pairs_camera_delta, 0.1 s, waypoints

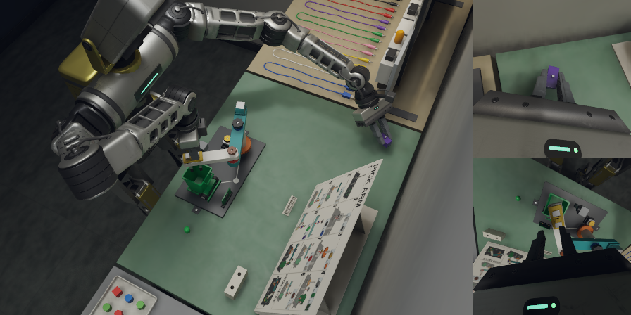R -112 -20 1200, 8 53 85, -13 -84 53, 29. L 456 -60 1395, 47 84 28, -80 53 -26, 19. Base. Camera 1231, -7 -53 -85

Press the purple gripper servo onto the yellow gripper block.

R: position x=-19 y=+66 z=-6 rotation rx=+0.2 ry=-0.1 rz=+0.2 grip=+8 | L: position x=-39 y=-24 z=-56 rotation rx=+0.5 ry=+4.0 rz=+6.2 grip=-19
